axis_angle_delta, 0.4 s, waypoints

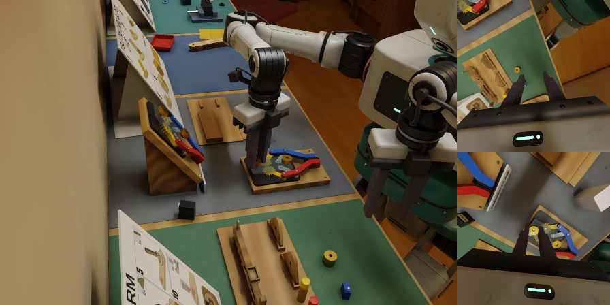R 365 -229 58, 0 0 -100, -100 -5 0, 24. L 334 97 158, 0 0 -100, -78 62 0, 50. Base. Camera 883 331 700, -47 -61 -64, -81 58 5

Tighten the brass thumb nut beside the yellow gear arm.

right position: 0.0 0.0 0.0; rotation: 0.00 0.00 -1.00 29.5; gripper: 2.0
base: 0.0 0.0 0.0
